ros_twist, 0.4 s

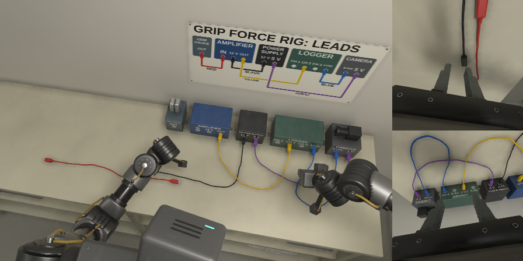R 510 -332 210, 53 6 -85, -11 99 0, 55. L 510 212 57, 10 34 -93, -96 29 0, 28. Base. Camera 57 -42 1235, 47 9 -88, 18 -98 -1

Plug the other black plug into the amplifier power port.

right_twist: {linear: {x: 0.000, y: 0.000, z: 0.000}, angular: {x: 0.00, y: 0.00, z: 0.00}}
right_gripper: {position: 0.055}
left_twist: {linear: {x: -0.018, y: 0.019, z: -0.027}, angular: {x: -0.08, y: 0.03, z: 0.47}}
left_gripper: {position: 0.028}
cmd_vel: {linear: {x: 0.000, y: 0.000}, angular: {z: 0.000}}
